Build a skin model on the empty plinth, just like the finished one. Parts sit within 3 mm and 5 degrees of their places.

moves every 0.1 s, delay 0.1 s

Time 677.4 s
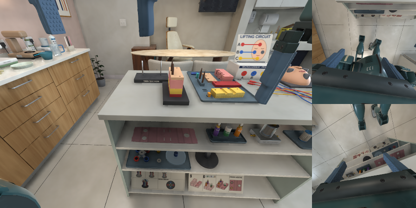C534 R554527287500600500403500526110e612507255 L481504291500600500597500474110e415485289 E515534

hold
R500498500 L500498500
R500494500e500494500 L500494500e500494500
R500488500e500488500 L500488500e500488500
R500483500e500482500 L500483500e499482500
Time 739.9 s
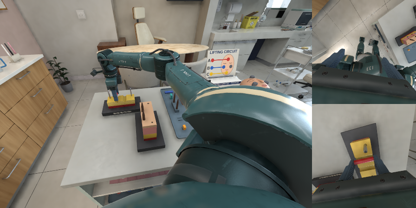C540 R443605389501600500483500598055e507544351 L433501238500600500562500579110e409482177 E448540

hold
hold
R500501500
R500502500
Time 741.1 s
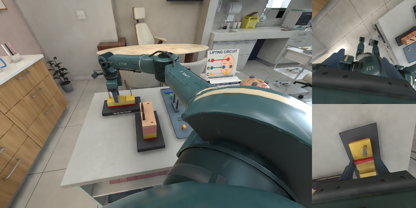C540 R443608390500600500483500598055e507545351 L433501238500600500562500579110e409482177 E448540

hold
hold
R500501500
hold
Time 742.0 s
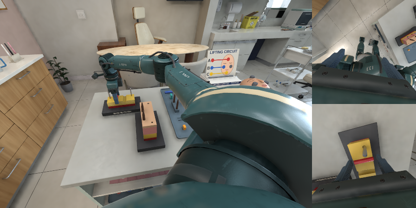C540 R443608390500600500482500598070e507545351 L433501238500600500562500579110e409482177 E448540

R500489500
R500486500
R500484499
R500483499
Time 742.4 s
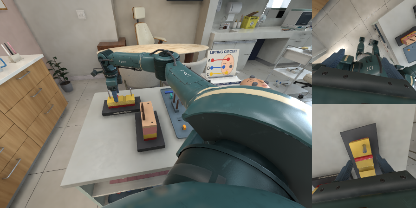C540 R443603390500600500482500598070e508543351 L433501238500600500562500579110e409482177 E448540

R500483499
R500483500
R500483501
R501485501500501500500
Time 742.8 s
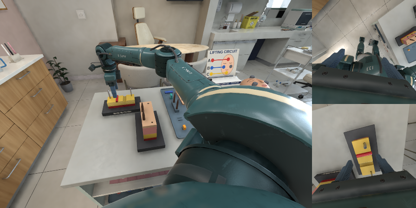C540 R443596390500600500482500598070e508540351 L433501238500600500562500579110e409482177 E448540

R503488500500502500500
R506491501500503500500
R508493503500505500500
R511497503500506500500
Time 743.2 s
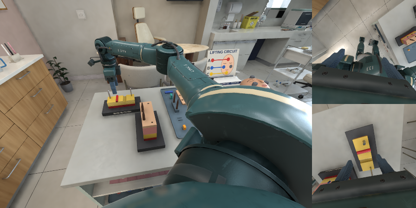C540 R445591390500600500485500599070e510538352 L433501238500600500562500579110e409482177 E448540

R513499502500507500503
R516501503500509500500
R518501504500510500500
R520500504500511500495
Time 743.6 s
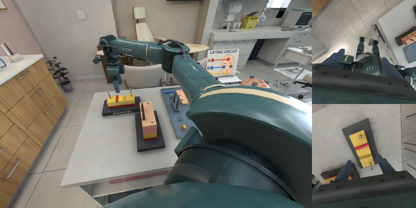C540 R451591391500600500497500600073e517538353 L433501238500600500562500579110e409482177 E448540

R522500503499512500494
R523500504499513500500
R525500506500514500500
R526500507500515500500
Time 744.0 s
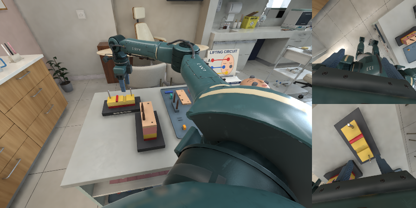C540 R460591393500600500515500599067e526538354 L433501238500600500562500579110e409482177 E448540

R528500507500515500500
R528500507500515500500
R528500509500516500503
R527500511500517501500
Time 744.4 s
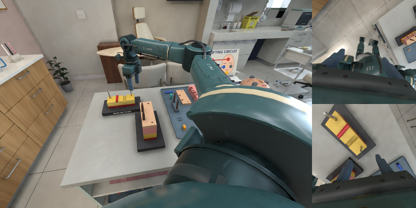C540 R472591396500600500536500593067e535538354 L433501238500600500562500579110e409482177 E448540

R527499513500517501496
R527499513501517501500
R528499514501517502500
R528500515502517502500
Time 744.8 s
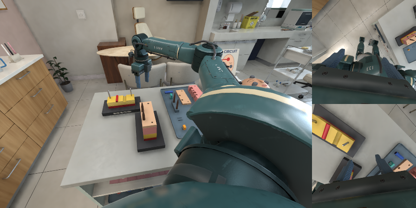C540 R483591401498600501558500581066e544539353 L433501238500600500562500579110e409482177 E448540

R528501516502517502500
R528500517502516502500
R528500517502516502500
R527501517503516502500
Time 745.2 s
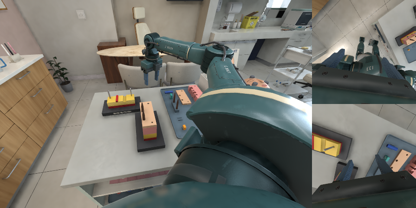C540 R495591408495600504576501565066e551540351 L433501238500600500562500579110e409482177 E448540

R526502517503516502500
R524504517503515502500
R523507518503514501500
R522509517503513501500
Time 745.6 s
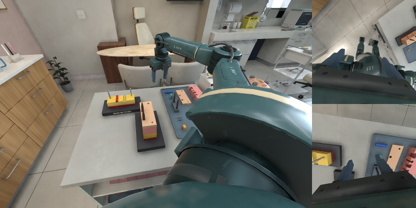C540 R506592415494599510589501546066e555540350 L433501238500600500562500579110e409482177 E448540

R520510516504512501500
R519512514504512501500
R517513513503511501500
R515514513503509501500
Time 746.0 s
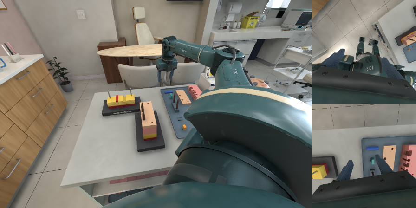C540 R514597421495599516596500530066e557542349 L433501238500600500562500579110e409482177 E448540

R513515512502508500500
R511516509502506500500
R509515506502505500500
R507514504502504500500
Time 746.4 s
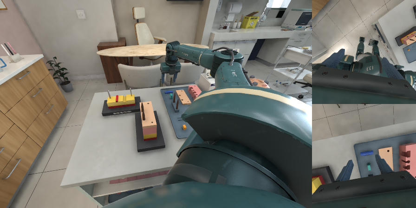C540 R519603426496598519598500519066e557543349 L433501238500600500562500579110e409482177 E448540

R505513503
R502512502500501500500
R500512501
R499510500
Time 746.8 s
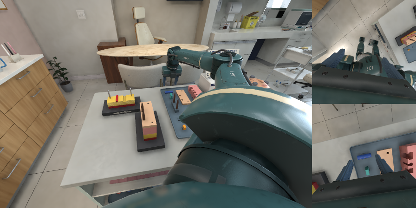C540 R521608427497598520599500516066e556545349 L433501238500600500562500579110e409482177 E448540

R500508500
R500505499
R500504499
hold
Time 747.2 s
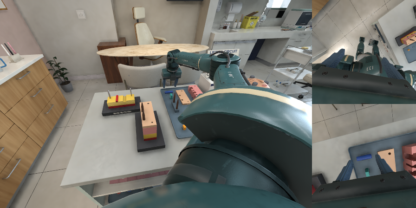C540 R521611427497598520599500516066e556545349 L433501238500600500562500579110e409482177 E448540

hold
hold
R500501500
R499503500
R499505500
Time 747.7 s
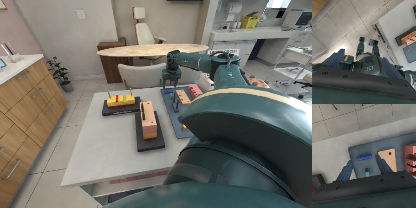C540 R521612427497598520599500516066e556546350 L433501238500600500562500579110e409482177 E448540

R500507500
R500509499
R500510499
R499511499
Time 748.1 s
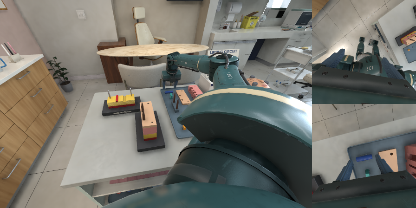C540 R521615426497598520599500516066e555546350 L433501238500600500562500579110e409482177 E448540

R499512499
R499512500e497500501
R500511500
R500508500
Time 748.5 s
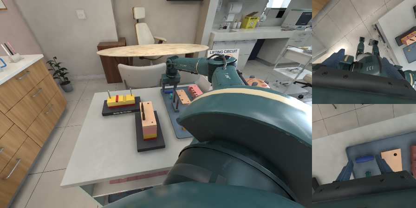C540 R520619426497598520599500516066e554546350 L433500238500600500562500579110e409482177 E448540

R500508500
R500506500
R500504500
R500502499
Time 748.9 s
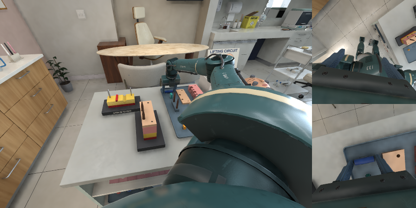C540 R520622426497598520599500516066e553547350 L433500238500600500562500579110e410482177 E448540

hold
hold
R500500500500500500476
hold
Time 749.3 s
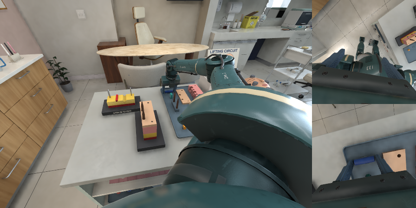C540 R520622426497598520599500516066e553547350 L433500238500600500562500579110e409482177 E448540

hold
hold
hold
hold
R500498500 Le505497496
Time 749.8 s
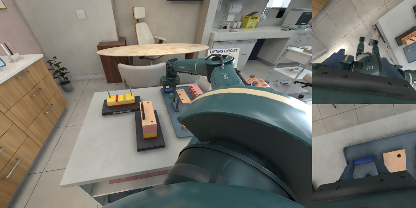C540 R520622426497598520599500516055e553547350 L433500238500600500562500579110e409482177 E448540

R500496500
R500493500
R500490500
R500487500
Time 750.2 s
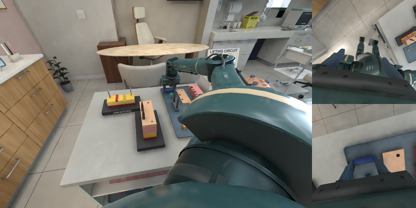C540 R520620426497598520599500516055e554546350 L433500238500600500562500579110e411481176 E448540

R500485500
R500483500
R501481499499500500500
R501480497498500500500
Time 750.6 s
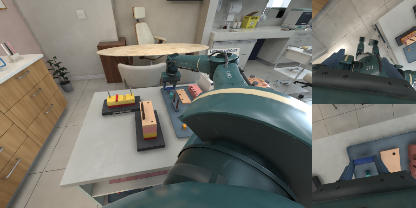C540 R520614426497598520599500516055e556544350 L433500238500600500562500579110e411481176 E448540

R500479495498500500500
R499479494497499500500
R498478493496498499500
R495479491496496499500
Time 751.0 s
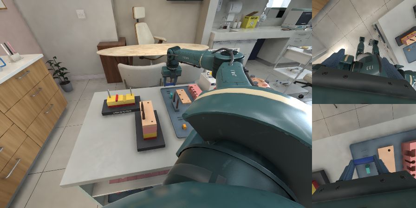C540 R520605424497599516599501517055e557542349 L433500238500600500562500579110e411481176 E448540

R492480490496494499500
R489480489495492499500
R485481488495490499500
R483483487495488498500
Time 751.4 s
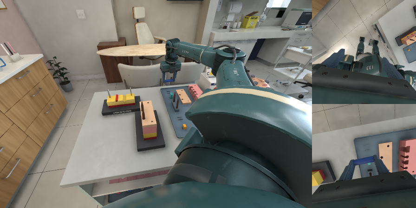C540 R517596420497599510596500526055e556540350 L433500238500600500562500579110e411481176 E448540

R482486485495486498500
R479487485496485498500
R477489485496484498500
R475492484497483499500
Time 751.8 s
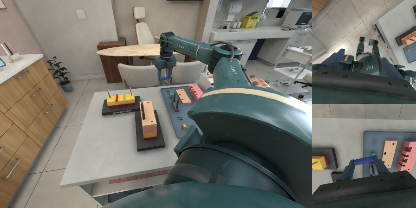C540 R508590414499600503589500546055e552539351 L433500238500600500562500579110e411481176 E448540

R474496484498482499500
R473498484498481499500
R472499484498481499500e488496503
R471500485499481500500 Le500500500
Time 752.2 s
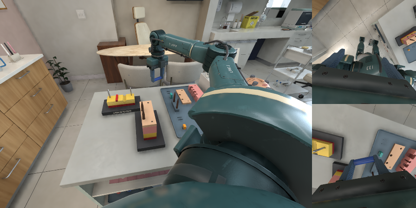C540 R497589407500600500574500568055e548538352 L433500238500600500562500579110e411481176 E448540

R471501485500480500500e488497502
R470501485500479500500
R469499487500480501500
R469500487500480500500
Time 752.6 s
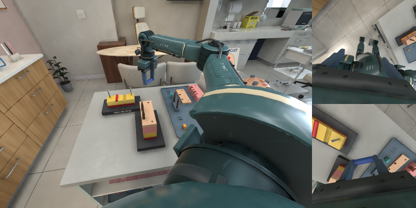C540 R485588401500600499551500586055e542537353 L433500238500600500562500579110e411481176 E448540

R470500489500481500500
R471500490500481500500
R472500491500482500500
R473499492500483500500
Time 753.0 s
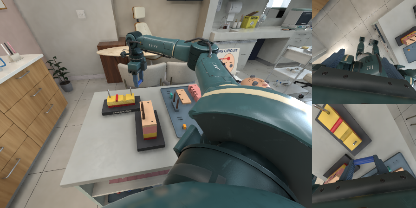C540 R472588396501600499525500597055e533537354 L433500238500600500562500579110e411481176 E448540

R475499493500484501500
R477500495500484501500
R478500495500486500500
R480500496500487500500
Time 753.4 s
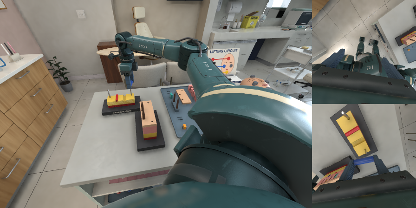C540 R462588394500600499501501600055e525537354 L433500238500600500562500579110e411481176 E448540

R483500496501489500500
R487501498501491500500
R489503498500493500500
R492507499500495500500
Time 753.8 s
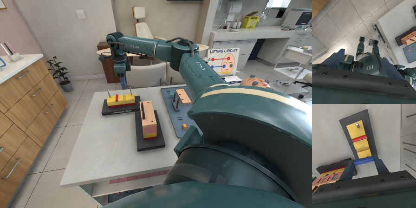C540 R455588392500600500486500599055e519537354 L433500238500600500562500579110e411481176 E448540

R494510498500497500500
R498513499
R500514499
R500515500
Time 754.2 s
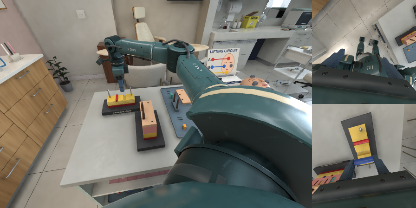C540 R453593392500600500483500598055e518539354 L433500238500600500562500579110e411481176 E448540

R501516500
R501516500
R501515500
R500513500
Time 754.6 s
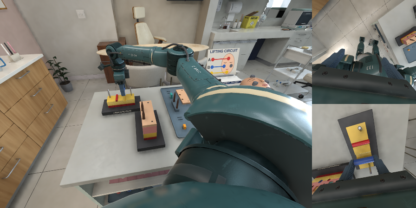C540 R454600392501600500483500598055e518541354 L433500238500600500562500579110e411481176 E448540

R499511500500499500500
R499508499
R500504500
R500502500
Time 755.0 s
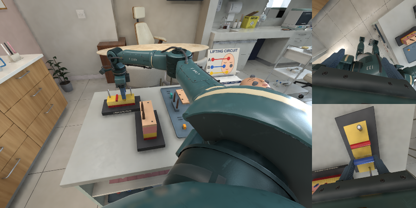C540 R453604391501600500482500598055e518543354 L433500238500600500562500579110e411481176 E448540

hold
R500500500
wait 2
R500500500
R500501500
R500503500
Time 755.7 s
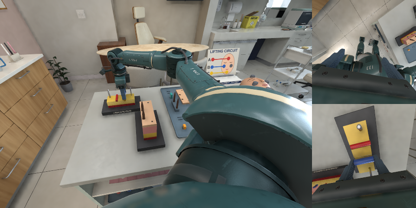C540 R454604392501600500482500598055e518543354 L433500238500600500562500579110e411481176 E448540

R500504499
R500504500
R501505500
R501505500
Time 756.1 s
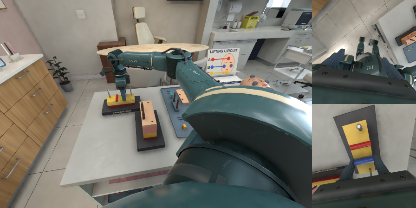C540 R454606391501600500482500598055e518544354 L433500238500600500562500579110e411481176 E448540

R500504500
R500504500
R500504499500500500515
hold
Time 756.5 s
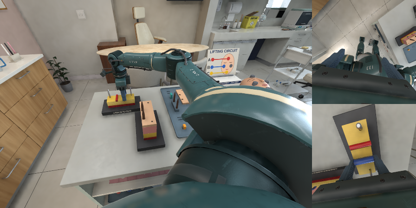C540 R454606392500600500482500598059e518544354 L433500238500600500562500579110e411481176 E448540

hold
hold
hold
hold
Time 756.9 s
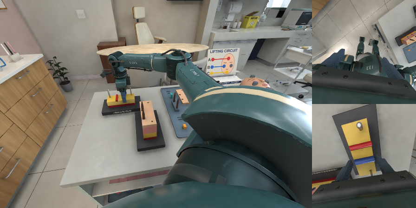C540 R454607391501600500482500598070e518544354 L433500238500600500562500579110e411481176 E448540

hold
R500498500
R500496500
R500492501
R500489501
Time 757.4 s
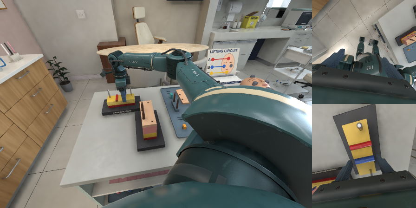C540 R454606391500600500482500598070e518544354 L433500238500600500562500579110e411481176 E448540

R500486500
R500485500
R500483500
R500482500
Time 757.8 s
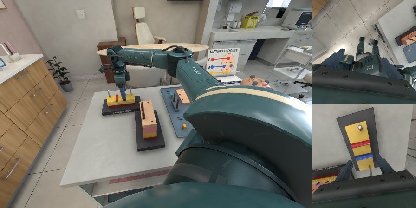C540 R454599391500600500482500598070e518541354 L433500238500600500562500579110e411481176 E448540

R500483500e500489500
R500484500 Le500500500
R502486500500501500500
R504488500500503500500
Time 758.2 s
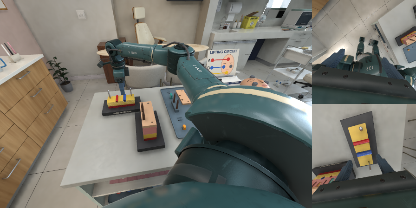C540 R454593391501600500482500598070e519538354 L433500238500600500562500579110e411481176 E448540

R507489502500505500500
R510494503500506500500
R513497504500508500500
R516499504500510500500
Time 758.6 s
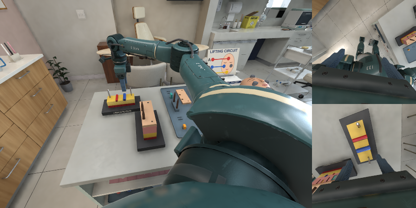C540 R458590392500600500491500600070e522537354 L433500238500600500562500579110e411481176 E448540

R520500505500512500500
R522500506500513500503e519497501
R524500507500515500500 Le500500500
R527500507500516500496e521499499
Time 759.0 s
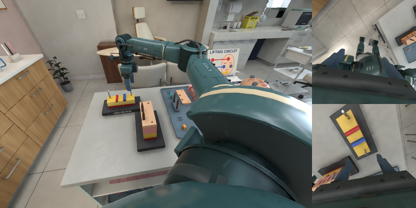C540 R467591395500600500510500599073e530538354 L433501238500600500562500579110e410481176 E448540

R530501508500517500500 Le501503501
R531497508500518500500e524498498
R533499508500519500500
R535502508499519499500
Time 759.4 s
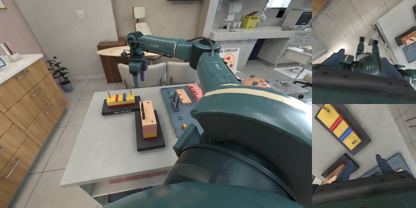C540 R480588398500600500536500593069e540536354 L433499238500600500562500579110e411481176 E448540

R535500509499519500500
R536501508500520500503
R537500509500520500500
R539500510500520500500
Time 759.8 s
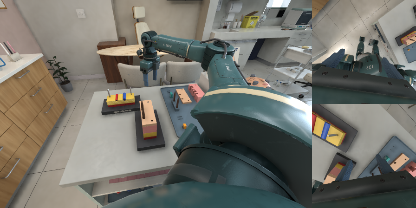C540 R495588401500600499561501579072e551537351 L433499238500600500562500579110e411481176 E448540

R540500510500520500496
R540500510500520499500
R540500510500519499500
R539500510500518500500
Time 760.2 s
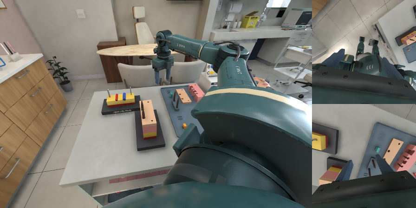C540 R512589406500600499581500558068e560539348 L433499238500600500562500579110e411481176 E448540

R538500509500517500500
R538501508500517500500e516499492
R538501508500516500500
R538500508500514500500
